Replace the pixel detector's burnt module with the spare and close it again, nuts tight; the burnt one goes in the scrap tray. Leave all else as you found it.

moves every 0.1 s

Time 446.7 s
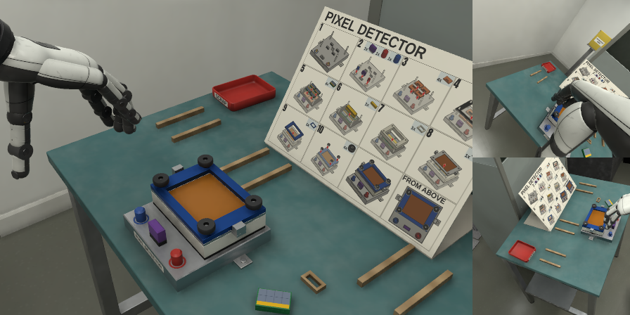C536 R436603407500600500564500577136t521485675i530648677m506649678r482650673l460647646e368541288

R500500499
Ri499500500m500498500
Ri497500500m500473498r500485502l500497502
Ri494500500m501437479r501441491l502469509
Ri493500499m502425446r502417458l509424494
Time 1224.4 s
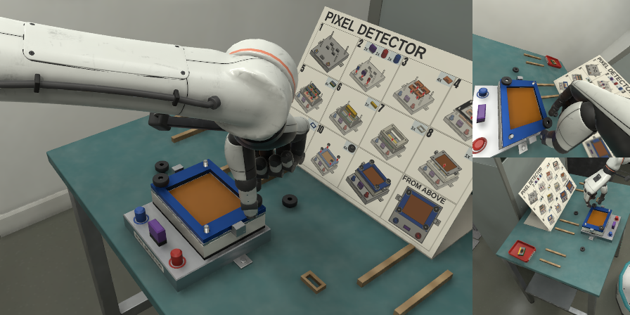C536 R505626402502600499515500599022t521536677i521597678m509562605r486557594l470555585e410540336

R500500499500456502500
R501501500500461502500
R501503500499472502500
R500504500499484502500t500505500i500495500
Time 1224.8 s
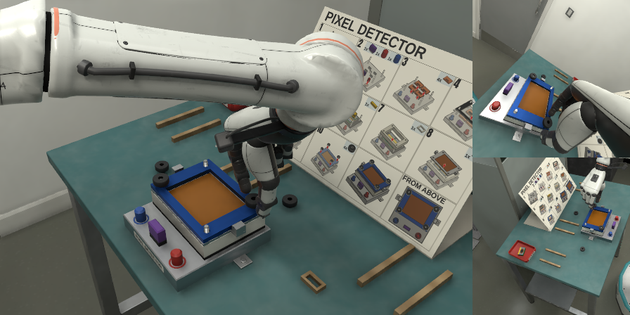C536 R505626401503600500454501589022t521536677i521597678m509562605r486557594l470555585e427544341

R499502500499494502500
R499500499t500505500i500495500
R499499499500500501500t500504500i500495500
Rt500504500i500495500
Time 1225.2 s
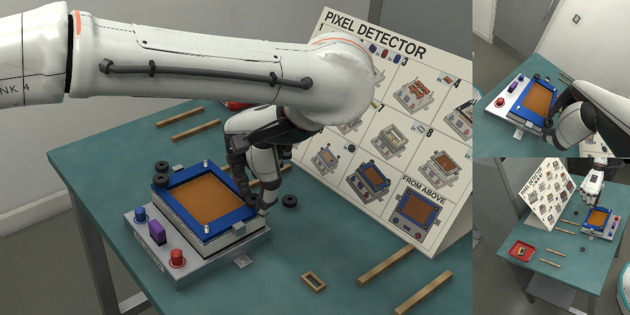C536 R505627401501600500449501586013t522542677i522591678m509562605r486557594l470555585e430546342

Rt500504500i500499500
Rt500501500
Rt500503499i501494498r500500499
Rt500506498i501489497m500500496r500500496l501501497
Rt501509497i502487497l501501496
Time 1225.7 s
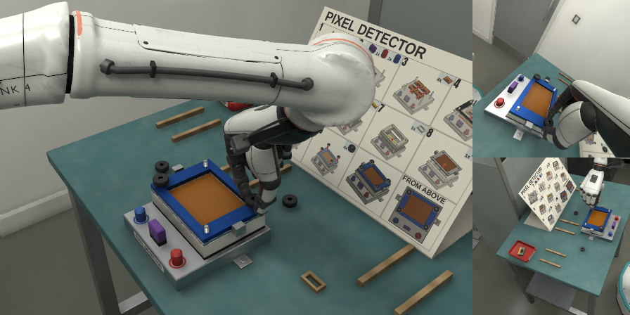C536 R505627401501600500449500586010t522545676i522589678m509562603r486557591l470556583e430546342

R500499499500503500500m500500495r500500496
R500499499500510500500m500500495r500500496l501501496
R500499499500518499500i501489497r500500496
R499500499500526499500m500500496r500501496l500501497
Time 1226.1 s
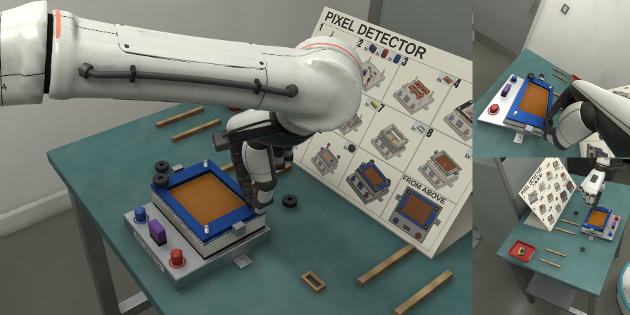C536 R505627402500600499467501595009t521545676i522589678m509563597r486557586l470557578e426544341

R500499499500531499500m500500496r500501496l500501497
R500499499501532499500
R500499498501532499500m500500496r499501496l500501497
R499498498500532498500
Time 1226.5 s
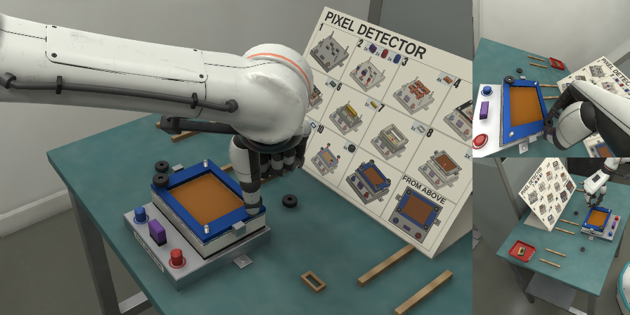C536 R505627402499600499515501599009t521545676i522589678m509563592r486559582l470559574e413541336

R499498499500532498500m500501496r499501497l500501498
R500498498500531498500
R500499498500529498500r500502499
R499499498500526498500
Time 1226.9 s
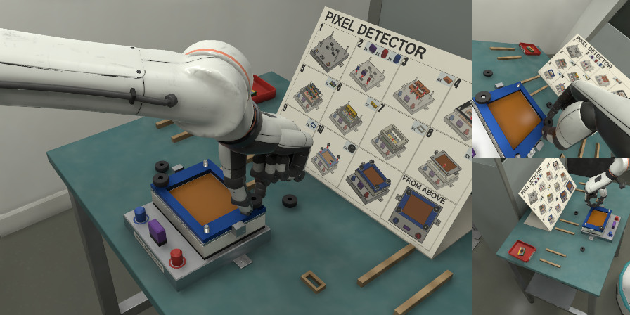C536 R505627402499600500553501585009t521545676i522589678m509564589r486559580l469559573e400540332

R499499498500524499500
R499499499500523499500
R499499499499522499500
R499499499499522499500
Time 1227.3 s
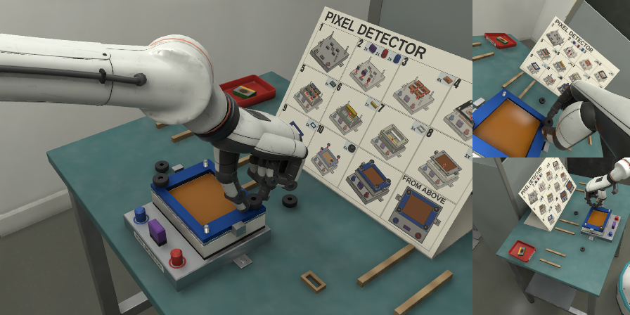C536 R505627402499600500582501557009t522546676i522589678m509564589r486560580l469559573e394540329

R499499499499522499500
R499499499500522499500
R500499499500522500500
R499499499499525500500
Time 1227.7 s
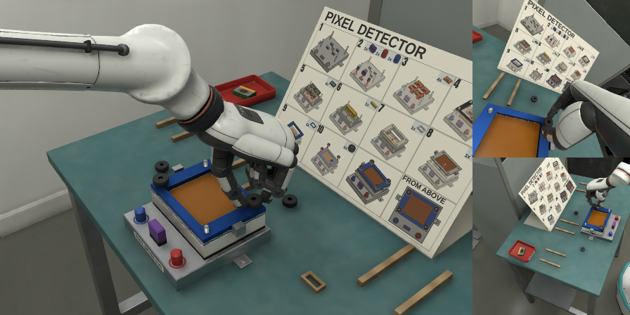C536 R505627402499600501596501527009t522546676i522589678m509564589r486560580l469559573e393540327

R499499499499527500500
R499499499499529499500
R499500499499531500500
R500500499499532500500
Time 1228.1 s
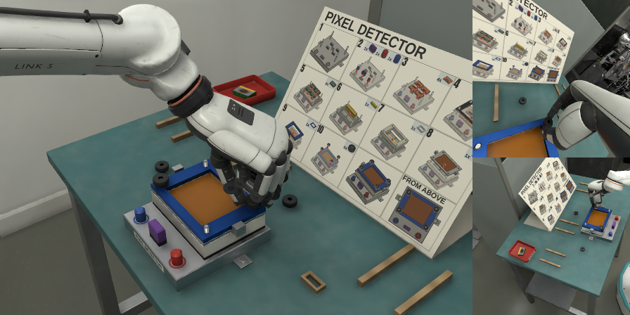C536 R505627402500600502599500488009t522546676i522588678m509564589r486560580l469559573e398540330

R500500500499532501500
R499500500499531501500
R500500500499531501500
R500500500499531501500
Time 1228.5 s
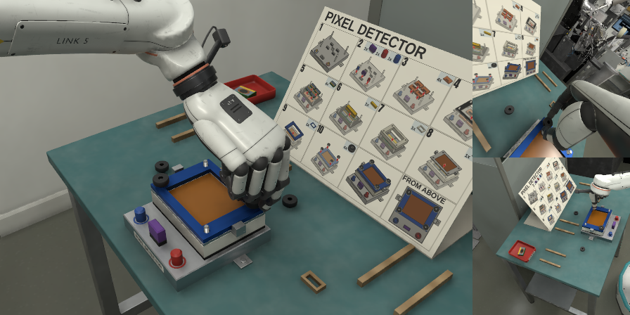C536 R505627402501600502578500438009t521545676i522588678m510564589r486560580l469559573e407540340

R500500500499531501500
R500500499499532502500
R500500499499531502500
R500500499499526501500
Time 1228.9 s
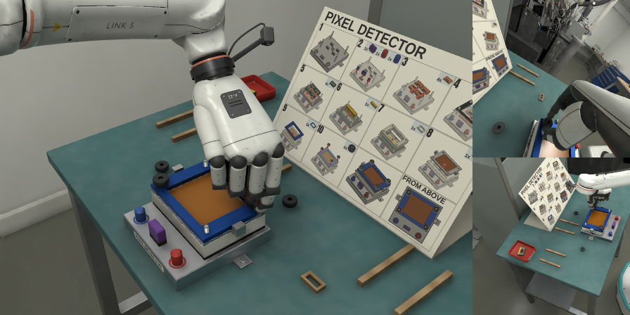C536 R506627402501600501541500409009t521545676i522587678m510564589r486560580l469559573e418544352

R500499499500520501500
R500499499500512501500t503510498i501492498l500500499
hold
R500499499500500501500
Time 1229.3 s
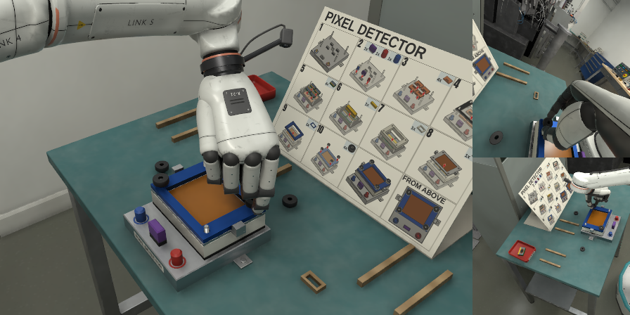C536 R506627402501600500527500404009t521545676i522587678m510564589r486560580l469559572e422546357

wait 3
Rt502508498r500501499
Rt501504499i500496499
Rt500499500i500501500r500499500
Rr500499500
Rt500499500i500502500
Rt501498500i500502500
